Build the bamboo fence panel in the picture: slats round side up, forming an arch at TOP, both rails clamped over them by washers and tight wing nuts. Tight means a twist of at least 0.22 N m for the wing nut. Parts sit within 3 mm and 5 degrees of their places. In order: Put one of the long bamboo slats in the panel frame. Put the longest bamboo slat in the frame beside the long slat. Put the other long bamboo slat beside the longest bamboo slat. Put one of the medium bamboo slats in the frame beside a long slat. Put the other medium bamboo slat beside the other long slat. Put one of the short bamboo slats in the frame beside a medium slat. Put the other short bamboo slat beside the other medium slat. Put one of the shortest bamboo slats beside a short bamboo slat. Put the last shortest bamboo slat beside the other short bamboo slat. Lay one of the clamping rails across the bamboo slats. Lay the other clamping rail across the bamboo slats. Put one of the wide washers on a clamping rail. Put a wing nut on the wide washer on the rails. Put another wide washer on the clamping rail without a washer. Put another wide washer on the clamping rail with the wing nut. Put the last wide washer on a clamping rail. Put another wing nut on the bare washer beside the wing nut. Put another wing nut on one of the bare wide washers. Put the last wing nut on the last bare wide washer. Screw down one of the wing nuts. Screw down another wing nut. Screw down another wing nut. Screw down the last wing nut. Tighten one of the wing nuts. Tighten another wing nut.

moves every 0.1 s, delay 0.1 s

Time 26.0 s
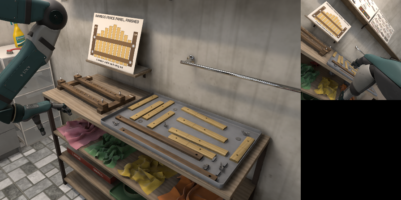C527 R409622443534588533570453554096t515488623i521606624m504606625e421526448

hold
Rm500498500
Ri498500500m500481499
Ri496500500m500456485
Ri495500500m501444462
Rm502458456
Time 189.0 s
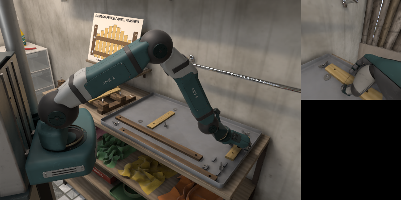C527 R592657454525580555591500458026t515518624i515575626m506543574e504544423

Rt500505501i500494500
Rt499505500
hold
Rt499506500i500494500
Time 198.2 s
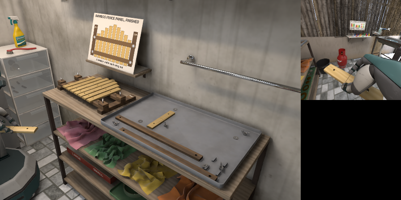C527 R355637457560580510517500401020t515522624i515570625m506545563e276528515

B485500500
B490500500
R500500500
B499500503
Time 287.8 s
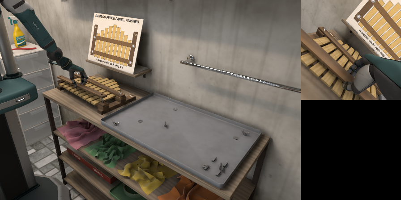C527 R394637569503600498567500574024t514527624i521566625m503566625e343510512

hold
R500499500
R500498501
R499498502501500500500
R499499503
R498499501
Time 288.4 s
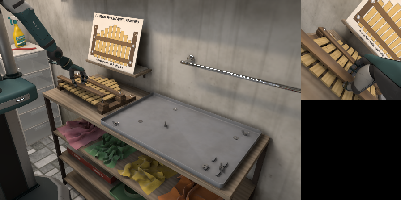C527 R394637569503600498567500574024t514527624i521566625m503566625e343510512

R497499499
R498500498
R500500498500499499500
R501500500
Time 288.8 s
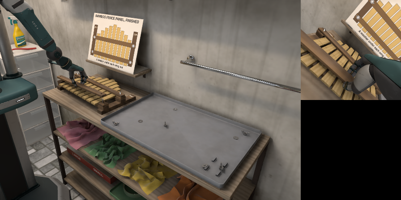C527 R394636569503600499567499574025t514527624i521566625m503566625e342510512

R502499501
R502500502
R500500502500500501500
R498500502
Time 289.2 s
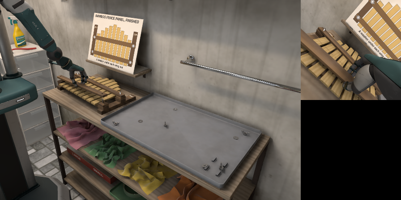C527 R395637569504600499567498575025t514527624i521566625m503566625e343510512

R497499501
R497499500t502520494i499486495m502492497
R497500499
R498500498
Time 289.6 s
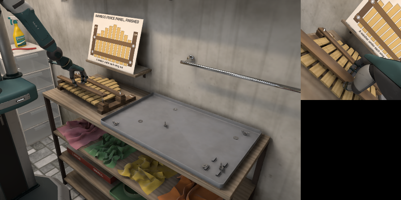C527 R394637569503600499567499574025t514527624i521566625m503566625e343510512

R500500498
R501499499
R502500501
R502500502
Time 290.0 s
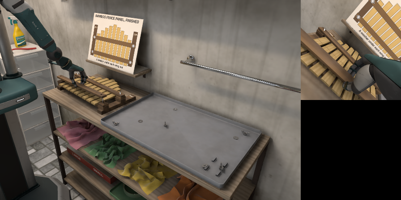C527 R394637569503600498567499574025t515527624i521566625m505566625e343510512

R500500503
R498499502
R497499501
R497500500
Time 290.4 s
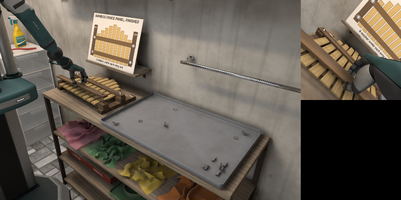C527 R395637569503600498567499574025t514526624i521566625m505566625e343510512

R497500499
R498500498
R499500498t503521494i500487496m500492498
R501500499
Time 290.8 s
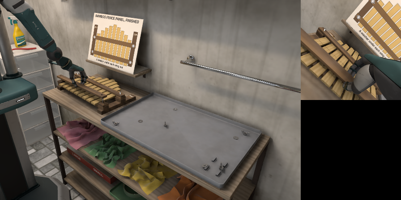C527 R394637569503600499567499574025t514526624i521566625m505566625e343510512

R502499500
R502499502
R500500503
R498500502
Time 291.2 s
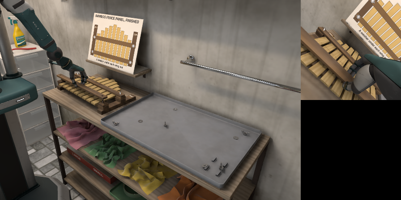C527 R395637569503600498567499574025t515526624i522566625m505566625e343510512

hold
R497499499
R498500498
R499500497
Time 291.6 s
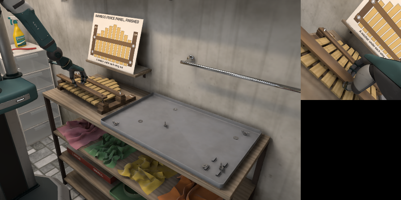C527 R394637569503600499567499575025t515526624i522566625m505566625e343510512

R501500497
R501499499
R501499502
hold
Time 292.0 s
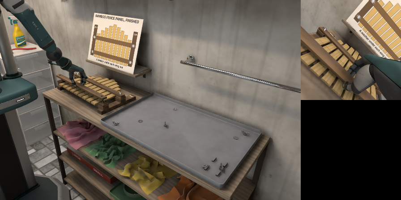C527 R394637569503600498567499574025t515526624i522566625m505566625e343510512

hold
Rt503521494i499487496
hold
hold
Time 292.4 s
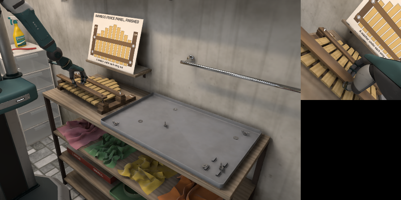C527 R394637569503600498567499574025t515526624i521566625m505566625e343510512

R502499499
R503498498500501500500
R502498499
R500499501
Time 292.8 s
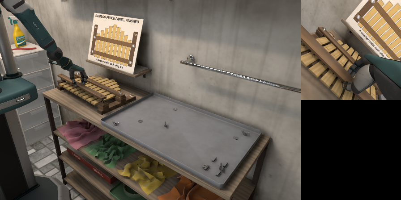C527 R395637569503600498567499574025t515526624i521566625m505566625e343510512

R498500500
R498500498
R500500497
R501500497
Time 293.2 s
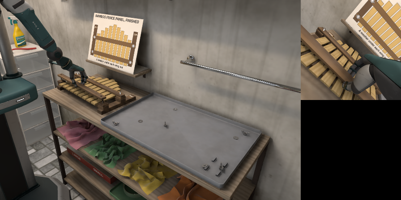C527 R394637569503600499567499574025t515526624i521566625m505566625e343510512

R503500499500500499500
R503500500
R502500502
R501500503
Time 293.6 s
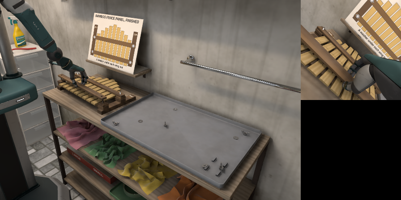C527 R395637568504600499567498574025t515526624i521566625m505566625e343510512

R499500503500500501500
R497500501
R496499499
R497499497
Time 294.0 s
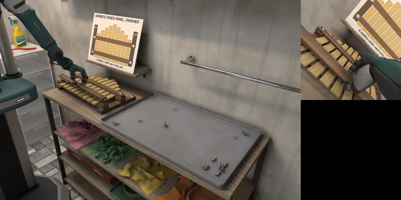C527 R395637569503600499567499574025t515526624i521566625m505566625e343510512

R499500497
R501500497500500499500
R503500499
R503500500
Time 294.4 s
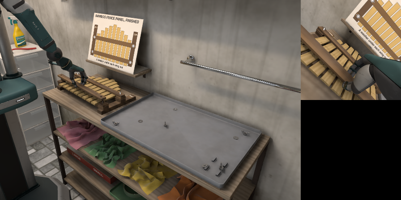C527 R395637568503600499567499574025t515526624i521566625m505566625e343510512

R502500502
R501500503
R499500503
R497500501500500501500
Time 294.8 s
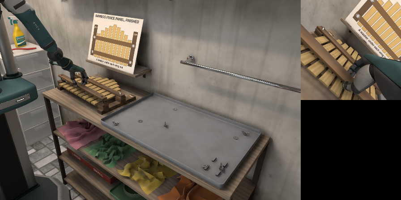C527 R396637569504600499567498574025t515526624i521566625m505566625e344511512

R498500499
R500500498500500500500
R500500498
hold
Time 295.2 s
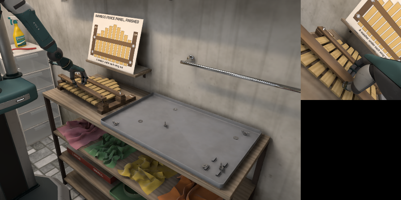C527 R395638569503600499567499574025t515526624i521566625m505566625e344511513

hold
hold
R500497500
R500496500
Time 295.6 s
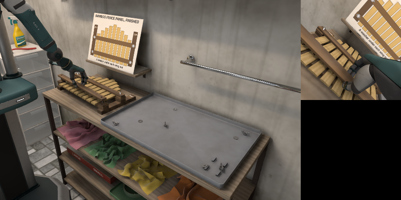C527 R395638569503600499567499574025t515526624i521566625m505566625e344510512

R500495500500499499500
R500496501499498499500
hold
hold
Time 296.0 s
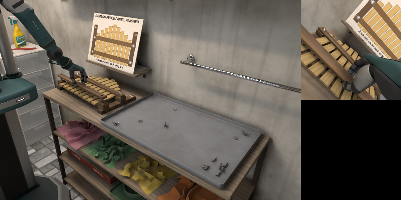C527 R395636569504600498566499575025t515526624i521566625m505566625e343510512

hold
R499499500500499500500
hold
hold
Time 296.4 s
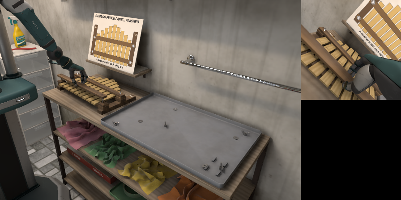C527 R395636569504600498565499576025t515526624i521566625m505566625e342510512

R500501499500500500500
R500502499
R500503500
R500503500
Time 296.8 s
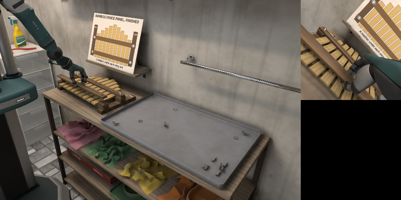C527 R395636569504600497565499576025t515526624i521566625m505566625e343510512

R500503500
R500503499
R500503500
R500503500
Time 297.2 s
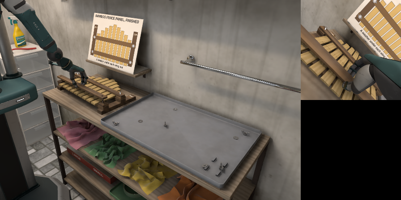C527 R395638569504600497565499576025t515526624i521566625m505566625e344511513

R500503500
R500503500
R500503500
R500503500
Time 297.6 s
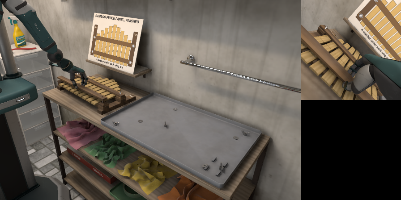C527 R395639569504600497565499576025t515526624i521566625m505566625e345511514

hold
R499501499
hold
R500500500
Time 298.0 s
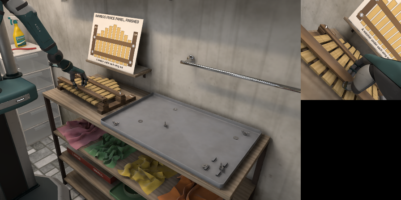C527 R395640569504600497565499576025t515526624i521566625m505566625e345512514

hold
R500500500
R500502500
R500504500
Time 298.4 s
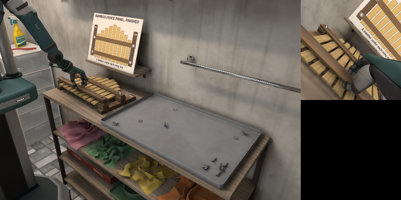C527 R395641569504600497565499576025t515526624i521566625m505566625e345512514

R501505500
R500504500
R500504500
R500505500
